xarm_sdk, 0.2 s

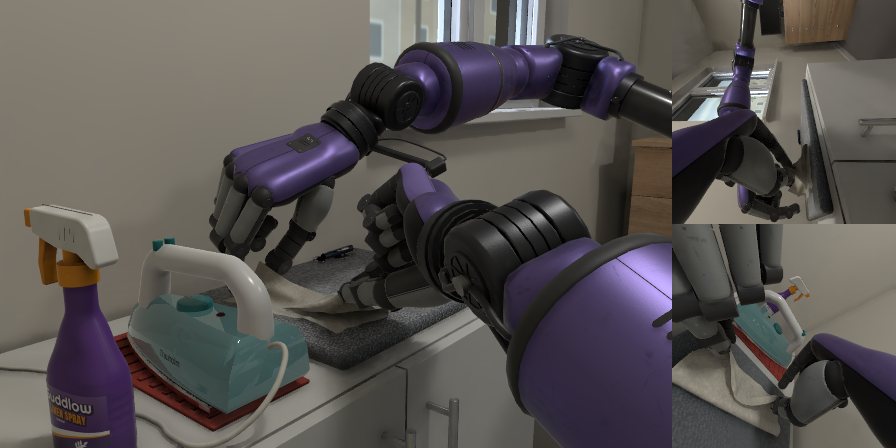R 1018 -368 865, 38 -14 -91, 72 66 20, 7, tips 27 58 217, 27 107 219, 11 76 128, -18 70 114, -37 69 103. L 872 -262 881, 61 -63 -48, 53 78 -34, 0, tips 26 -70 216, 30 -92 217, 11 -79 110, -18 -75 98, -38 -73 89. Camera 949 470 1112, -6 -98 -20, -100 7 -1
right.set_servo_cartesian([1017.7, -367.8, 864.6, 167.7, 20.6, 128.2])
right.set_gripper_position(36)
right.move_thumb(26.5, 58.1, 217.0)
right.move_index(27.4, 106.7, 219.0)
right.move_middle(11.1, 76.2, 128.3)
right.move_ring(-17.6, 70.2, 114.4)
right.move_little(-37.1, 68.7, 103.2)
left.set_servo_cartesian([872.1, -262.5, 881.2, -144.8, 54.2, 175.4])
left.set_gripper_position(0)
left.move_thumb(26.3, -69.8, 216.0)
left.move_index(29.8, -92.2, 217.0)
left.move_middle(11.3, -79.0, 109.5)
left.move_ring(-17.8, -74.9, 97.9)
left.move_little(-38.5, -73.0, 89.3)

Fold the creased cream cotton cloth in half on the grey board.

right.set_servo_cartesian([1014.3, -367.7, 867.3, 167.3, 19.9, 134.1])
right.set_gripper_position(22)
right.move_thumb(26.6, 61.1, 215.8)
right.move_index(27.1, 102.6, 217.8)
right.move_middle(11.0, 76.3, 127.2)
right.move_ring(-17.6, 70.9, 113.0)
right.move_little(-37.0, 68.7, 103.0)
left.set_servo_cartesian([872.4, -262.5, 881.0, -144.8, 54.2, 175.4])
left.move_thumb(29.3, -91.9, 207.7)
left.move_index(32.8, -73.2, 209.1)
left.move_middle(10.9, -78.4, 110.0)
left.move_ring(-17.9, -75.4, 97.4)
left.move_little(-37.5, -72.7, 89.6)
